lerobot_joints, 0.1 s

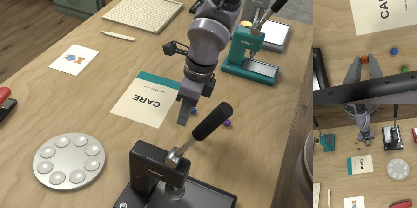R joints -52 52 113 -3 10 -1, 301 349 60, 7 9 -99, 77 -64 0, 20. Torso joints 280. Camera -227 631 655, 68 -26 -68, -33 -94 4
{"j1.pos": -52.2, "j2.pos": 51.9, "j3.pos": 112.6, "j4.pos": -2.6, "j5.pos": 10.4, "j6.pos": -0.8, "grip.pos": 18, "t1.pos": 280.0}

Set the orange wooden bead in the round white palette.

{"j1.pos": -54.3, "j2.pos": 53.1, "j3.pos": 107.8, "j4.pos": -3.7, "j5.pos": 14.7, "j6.pos": -2.1, "grip.pos": 0, "t1.pos": 280.0}
